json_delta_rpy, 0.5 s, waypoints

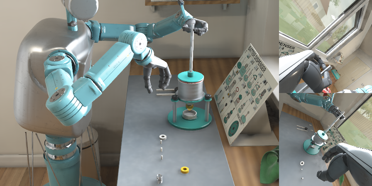R 449 -293 272, 0 0 -100, 77 64 0, 37, tips 15 21 124, 23 73 126, 7 73 125. L 587 -76 403, -42 -91 3, -91 42 4, 1, tips 17 -34 106, 19 -56 108, 7 -45 63. Base. Camera 448 -1522 865, -4 89 -45, 100 3 -3

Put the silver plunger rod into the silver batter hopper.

{"right": {"position": {"x": 0.0, "y": 0.1, "z": 0.0}, "thumb": {"thumb_x": -0.2, "thumb_y": 0.1, "thumb_z": 0.0}, "index": {"index_x": 0.0, "index_y": -0.1, "index_z": 0.0}, "middle": {"middle_x": 0.0, "middle_y": 0.1, "middle_z": 0.0}}, "left": {"position": {"x": 0.6, "y": 1.7, "z": -84.4}, "rotation": {"roll": 0.0, "pitch": -0.1, "yaw": 0.0}, "grip": 0.00, "thumb": {"thumb_x": 1.2, "thumb_y": -3.5, "thumb_z": -2.1}, "index": {"index_x": 0.7, "index_y": 4.1, "index_z": -2.0}, "middle": {"middle_x": 0.0, "middle_y": 0.0, "middle_z": -0.1}}, "base": {"forward": 0.1, "left": 0.0, "turn_left": 0.0}}
